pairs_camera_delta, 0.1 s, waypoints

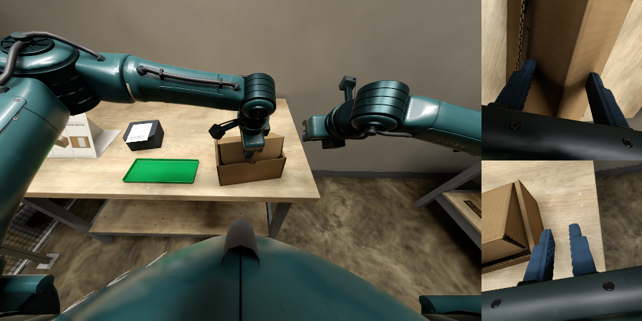R 197 -66 452, -5 7 100, 100 -5 5, 18. L 17 -47 484, -7 32 95, -14 -94 31, 58. Base. Head 0 47. Camera 467, 0 -68 -73

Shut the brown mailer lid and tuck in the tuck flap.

R: position x=+0 y=+0 z=+1 | L: position x=+0 y=+14 z=+3 rotation rx=-17.4 ry=+1.8 rz=-2.1 grip=-2 | base forward=+0 left=+0 turn_left=+0.0 | head pan=+0.0 tilt=-0.2
